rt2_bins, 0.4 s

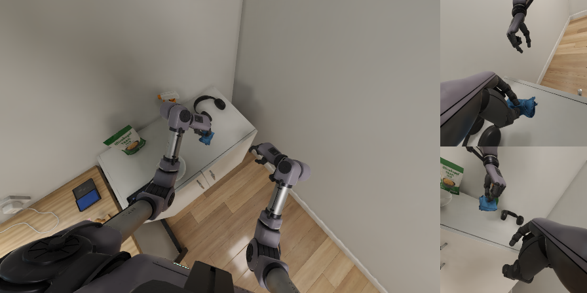R 479 -80 169, 4 34 -94, 70 66 26, 25, tips 15 19 124, 23 74 125, 5 44 74, -11 40 66, -27 37 60. L 505 188 192, 1 0 -100, -40 92 0, 0, tips 15 -40 122, 21 -55 123, 5 -45 63, -12 -43 56, -28 -40 50. Base. Camera 214 16 870, 35 11 -93, 29 -96 0

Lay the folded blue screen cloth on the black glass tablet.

0 103 121 143 125 134 134 189 128 128 128 128 128 128 128 128 128 128 128 128 128 128 128 78 113 141 128 127 128 255 128 128 128 128 128 128 128 128 128 128 128 128 128 128 128 128 128 128
